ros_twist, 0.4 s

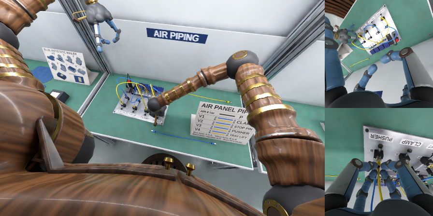R 507 161 100, 38 7 -92, 53 81 27, 16, tips 0 -18 176, 18 3 176, 0 18 177, -18 -1 177. L 684 490 489, -13 -24 -96, -21 95 -21, 21, tips 0 20 163, 146 0 157, 0 -20 162, -146 0 158. Base. Camera 103 22 872, 49 13 -86, 25 -97 0

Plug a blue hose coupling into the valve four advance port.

right_twist: {linear: {x: -0.089, y: -0.015, z: 0.109}, angular: {x: 0.00, y: 0.00, z: 0.00}}
right_gripper: {position: 0.025}
right_thumb: {thumb_x: 0.000, thumb_y: -0.011, thumb_z: 0.006}
right_index: {index_x: 0.006, index_y: -0.005, index_z: 0.005}
right_middle: {middle_x: 0.000, middle_y: 0.007, middle_z: 0.002}
right_ring: {ring_x: -0.008, ring_y: 0.003, ring_z: 0.003}
left_twist: {linear: {x: -0.062, y: -0.102, z: 0.135}, angular: {x: 0.08, y: 0.01, z: 0.32}}
left_gripper: {position: 0.021}
left_thumb: {thumb_x: 0.000, thumb_y: 0.000, thumb_z: 0.000}
left_index: {index_x: 0.000, index_y: 0.000, index_z: 0.000}
left_middle: {middle_x: 0.000, middle_y: 0.000, middle_z: 0.000}
left_ring: {ring_x: 0.000, ring_y: 0.000, ring_z: 0.000}
cmd_vel: {linear: {x: 0.000, y: 0.000}, angular: {z: 0.000}}
